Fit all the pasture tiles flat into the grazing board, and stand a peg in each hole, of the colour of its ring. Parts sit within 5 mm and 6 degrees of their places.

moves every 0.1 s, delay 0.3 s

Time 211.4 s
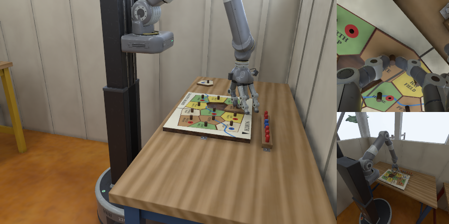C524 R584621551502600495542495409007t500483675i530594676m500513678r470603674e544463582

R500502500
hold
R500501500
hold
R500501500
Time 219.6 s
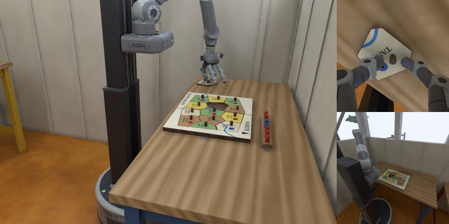C524 R565624666501600499546499411028t500472676i530625656m500524678r470620661e533460657

Rt500500501m500503501r500503497
Ri500502498r500503497
Rt500504500m500497501r500506494
Rt500505500m500496500
Rt500505500m500495500
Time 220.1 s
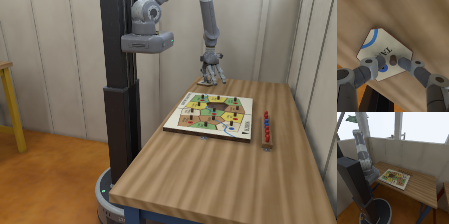C524 R565625666501600499546499411022t500474676i530624658m500520677r470618662e533461657

Rt500505500m500495500
Rt500505500m500495500
Rt500505500m500495500
Rt500505500m500494500
Rt500502499i500500501m500495498r500505495
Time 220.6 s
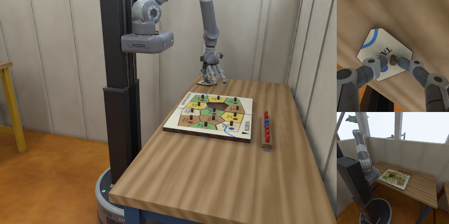C524 R564625666501600499546499411014t500479676i530624657m500517678r470619662e533461657

Rt500506497i500496503m500489495r500503498
Rt500510495i500493506m500483491r500498501
Rt500511495i500493506m500483492r500495504
Rt500512495i500492506r500492506
Ri500492506m500483493r500492506
Rt500511496i500492506r500492505
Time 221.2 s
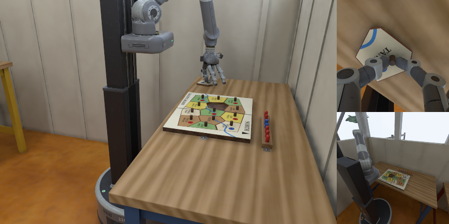C524 R564625666501600499546499411007t500483676i530620661m500513678r470618663e533461657

Ri500492505r500493505
R500498499i500492505r500493504
R500488499i500492505r500494503
R500477497500499500500i500492505r500499501
R500470489499496500500i500492504r500497501
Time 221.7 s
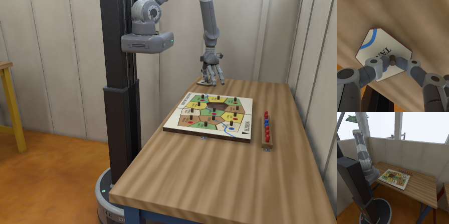C524 R564625666501600499546499411007t500483675i530608669m500513678r470608670e533461657

R501469479499493500500
R501478469500489500500r500502498
R501489461500485500500i500497501
R501496461500483500500
R500499465499483500500
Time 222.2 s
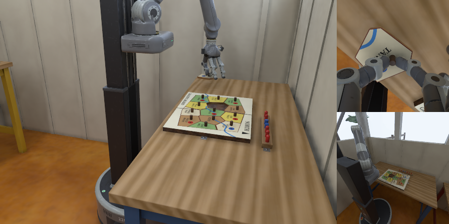C524 R565611660502600499553498415007t500483675i530597675m500513678r470598676e526451652

R500500466499484500500
R500501467500484500500
R500501467500484501500
R500500467499484500500
R500499469499484500500
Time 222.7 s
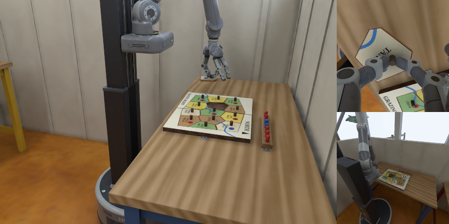C524 R565610640503600499577497436007t500483675i530595676m500513678r470601674e529446636

R500499470500484500500
R500499469500484500500
R500500469500484500500
R500500470500484500500
R501500470500483500500
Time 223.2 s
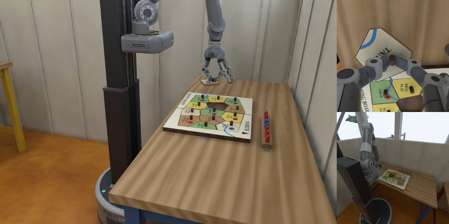C524 R566610623503600500593497464007t500483675i530595676m500513678r470601674e532445621

R501499470500483499500
R501499469500484499500
R501500469500484500500
R501501468499484500500
R501501466499484500500
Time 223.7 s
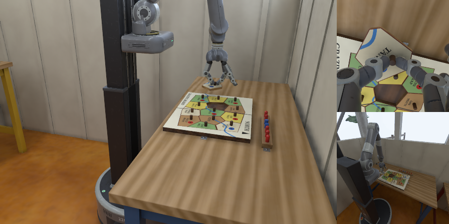C524 R566610606504600501600496496007t500483675i530595676m500513678r470601674e532445605

R501501465500484500500
R500501462500484500500
R500502460500484499500
R501507460500484499500e491511459
R501513462500486500500e495516461
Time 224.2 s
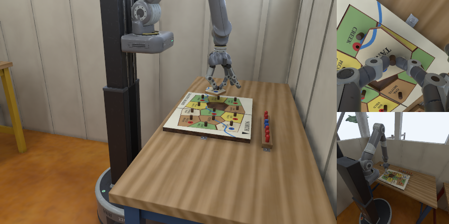C524 R566610588504600502596496528007t500483675i530595676m500513678r470601674e529447589

R501517473500491500500e502516476
R499516488500496500500e507513490
R499509498e507506498
Re503501502
hold
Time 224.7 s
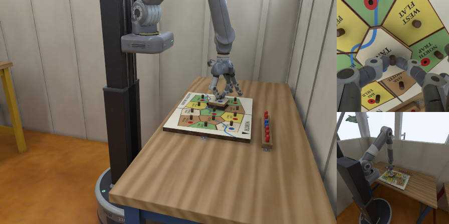C524 R566617570504600504586495551007t500483675i530595676m500513678r470601674e526453569

hold
hold
R500500500500499500500
hold
R500501499499500501500
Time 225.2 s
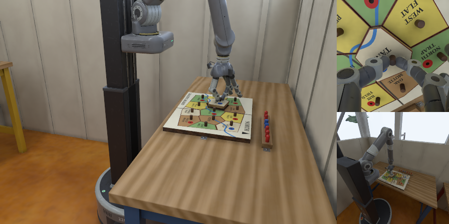C524 R566618570504600503586495551007t500483675i530595676m500513678r470601674e528455569

R500502499498501501500
R500503499
hold
hold
hold
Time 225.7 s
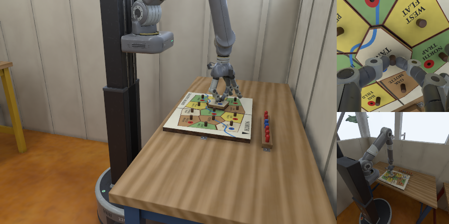C524 R566619569503600502586497551007t500483675i530595676m500513678r470601674e529455570

hold
R500500501
R499501500
R499502500
hold
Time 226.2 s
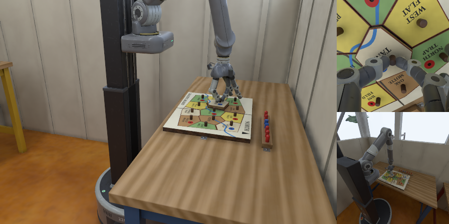C524 R566619569503600501586497551007t500483675i530595676m500513678r470601674e530456570

R500501500
R500502500
R500502500
R500502499
R500502500
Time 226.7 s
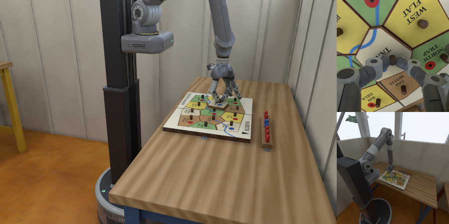C524 R566620569503600501586497551007t500483675i530595676m500513678r470601674e530456570

R500502500
R500502500
R500502500
R500502501
R500502501
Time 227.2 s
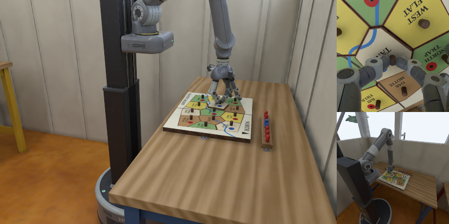C524 R566621569503600501586497551007t500483675i530595676m500513678r470601674e531457570

hold
R500501500
hold
R500501500
R500501499
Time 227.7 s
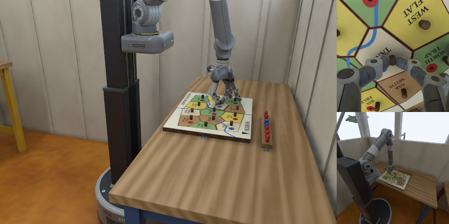C524 R566623569503600501586497551007t500483675i530595676m500513678r470601674e532458570

R500502499
hold
R500500500
hold
hold
hold
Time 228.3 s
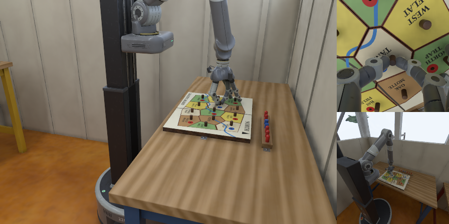C524 R566623569503600501586497551007t500483675i530595676m500513678r470601674e533459570

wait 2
Rt500508497m500487495r500505497
Rt500503499m500495498r500502499
Rt500499500m500501500r500500501
Rt500498500m500502500
Rt500497500m500503500
Rt500497500r500498501
Rt500497500i500505497m500503500r500503499
hold
Rt500495500i500508496m500504500r500506497
R499499500t500494500i500513493m500504500r500514490
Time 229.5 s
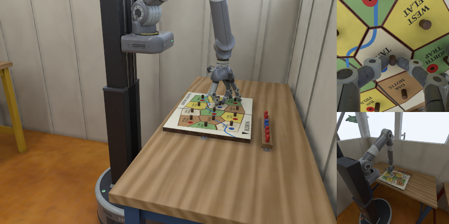C524 R566623569503600501586497551013t500480676i530595676m500517678r470600675e533459570

R499498500t500493500i500514492m500504500r500511492
R500496500i500514491m500505500r500515489
R500496500i500512491r500514489
Rt500499500i500510492r500510492
Ri500508494
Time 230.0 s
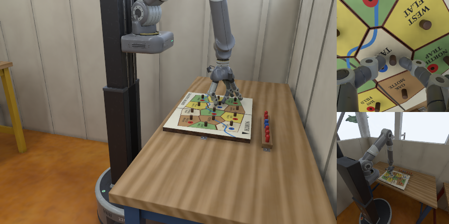C524 R566623569503600501586497551024t500474676i530609669m500522678r470609670e533458570

Rr500505496
hold
R500498500
R501489500r500505496
R502480498
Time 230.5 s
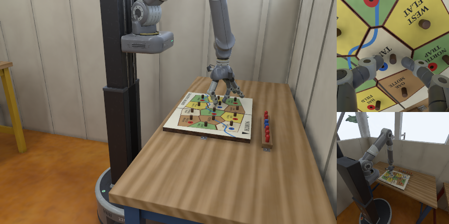C524 R566622569503600501586497551030t500472676i530624657m500525678r470618663e532457570

R505476487500502500500i500500499
R511477475501505500500
R516485466501508501500i500501499r500501499
R518494462500510501500t500499500m500502500
R519499460500512501500
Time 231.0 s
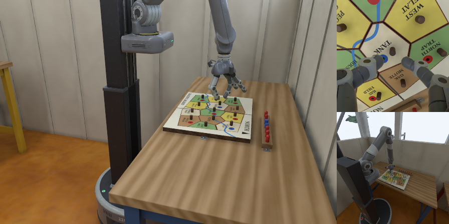C524 R567614567503600501586497550030t500472676i530624658m500525678r470624658e526453570

R519500459500512500500t500497500m500503500
R518501459500513500500t500498500
R518502458500514500500t500497500m500503500
R519501458500513500500
R519500457499513500500t500496500m500503500
